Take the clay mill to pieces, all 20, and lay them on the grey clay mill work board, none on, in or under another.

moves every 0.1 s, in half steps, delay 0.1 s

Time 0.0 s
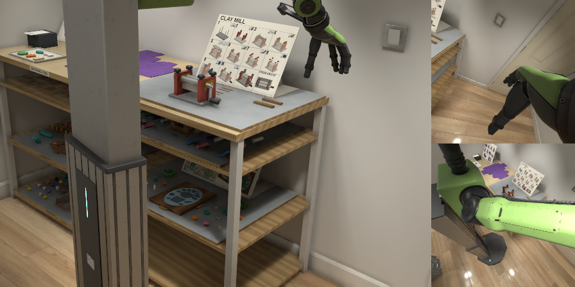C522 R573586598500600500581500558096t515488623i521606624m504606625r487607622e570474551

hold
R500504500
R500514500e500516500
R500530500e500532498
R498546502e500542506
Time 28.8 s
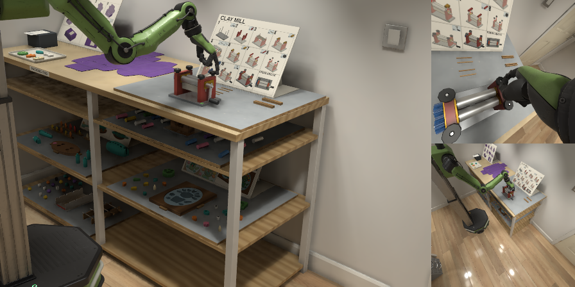C522 R491625742479598500598521501000t533578594i526612621m505540564r490537559e423600699

R473500517500488500500i504494502
R468500505i502492502
R468500495500498500500i500492503
R473502485500504500500i498494502
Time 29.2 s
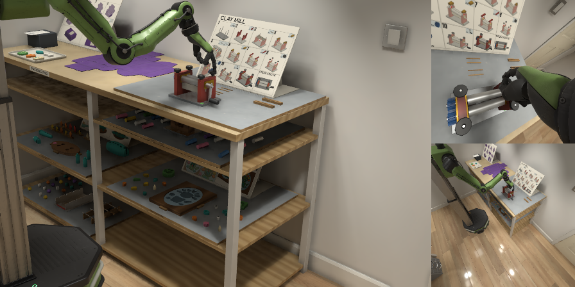C522 R487625746479598498597521508000t533578594i533613620m505540564r490537559e421601701

R483502479500510500500i498496502
R495500474500512500500
R507500476500514500500
R517500481500514502500i497503499
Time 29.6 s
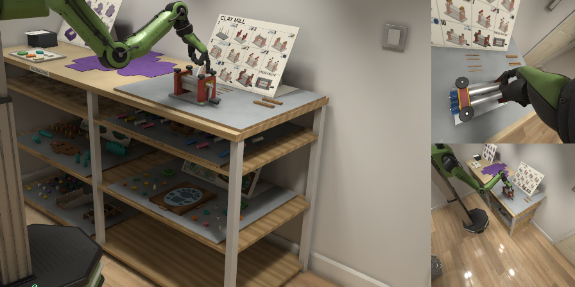C522 R483625742480598500598520504000t533578594i531605623m505540564r490537559e418604697

R524500489500512502500i498503499
R526500497i498504499
R526500507500500500500i500505498
R523498515500494500500i500506498
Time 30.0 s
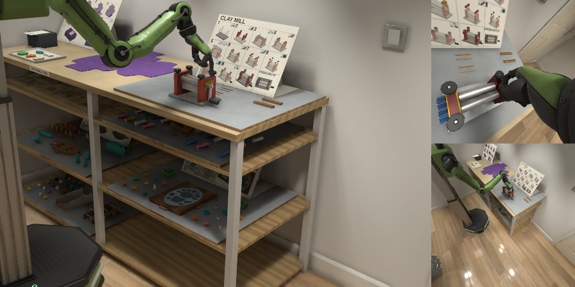C522 R487625739479598501598521496000t533578594i528605623m505540564r490537559e421602696

R515498523500490498500
R505498528500486498500i503507497
R495500530500484498500i503504498
R483500525500486500500
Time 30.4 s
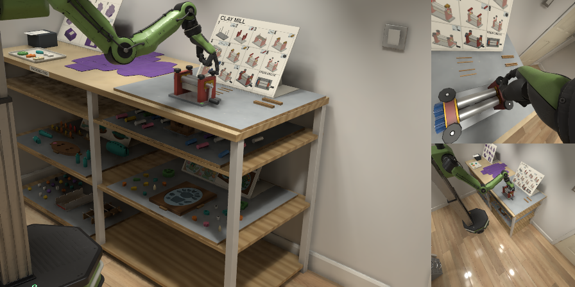C522 R491625742479598500598521501000t533578594i525613620m505540564r490537559e423600699

R473500517500490500500i504500500
R470500505500494500500i504498501
R470500495500498500500i503495502
R475500485500504500500i500494503
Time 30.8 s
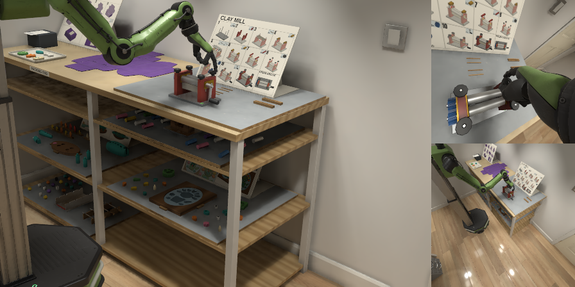C522 R487625745479598498597521508000t533578594i531618617m505540564r490537559e420601700

R481500479500510500500i498493503
R493500472500514502500i496493504
R505502470498516502500i493493503
R517502469498516502500i490494503
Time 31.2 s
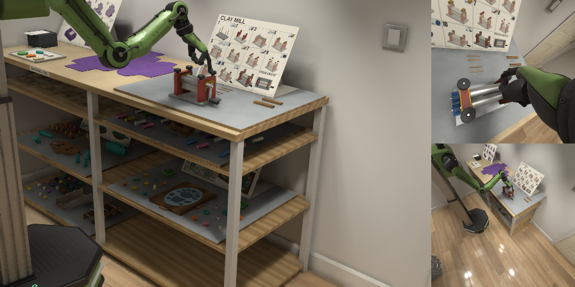C522 R483624743480598500598520504000t533578594i538612620m505540564r490537559e418603698

R527506473498514502500i489498502
R531504487i494501500
R530500505500502500500i497505499
R521498515500496500500i501505498
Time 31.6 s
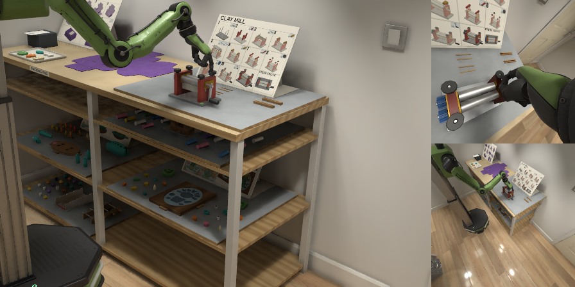C522 R487625739479598501598521497000t533578594i527604623m505540564r490537559e421602696

R511498522500492500500i502504499
R503498526502488498500i503504499
R495498530502484498500i504503499
R483502527500486500500i504500500
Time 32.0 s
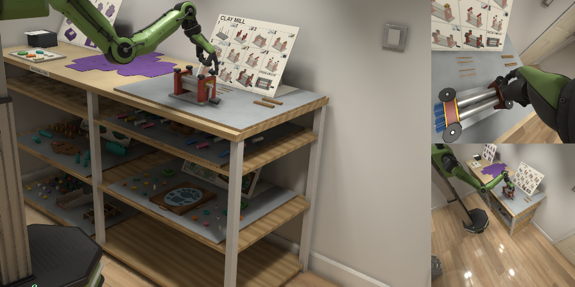C522 R491625742479598500598521501000t533578594i524612621m505540564r490537559e423600699

R473500517500488500500i504498501
R470500501i503496501
R471500489500500500500
R479500483500504502500i500497501
